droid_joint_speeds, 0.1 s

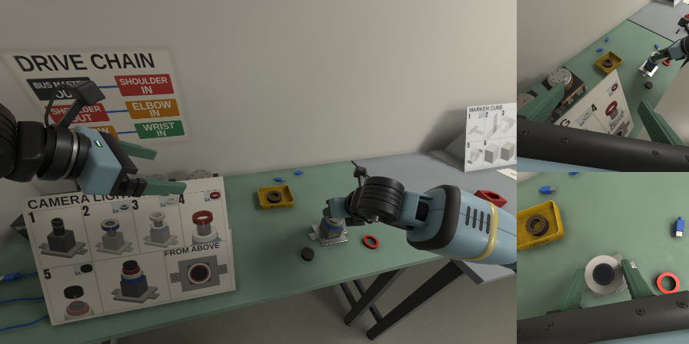R joints 82 54 -70 118 -135 79 62, 535 -251 109, 56 0 -83, 1 -100 1, 54. L joints 89 57 -42 133 77 -76 -161, 456 168 336, 59 -51 -63, -73 -67 -14, 110. Torso joints 465. Base. Camera 163 -3 547, 80 -3 -60, -4 -100 0

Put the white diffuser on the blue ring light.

[-0.05, -0.01, -0.02, -0.02, -0.05, -0.04, 0.01, 0.59, 0.00, 0.00, 0.00, 0.00, 0.00, 0.00, 0.00, 0.00, 0.000, 0.000, 0.000, 0.00]
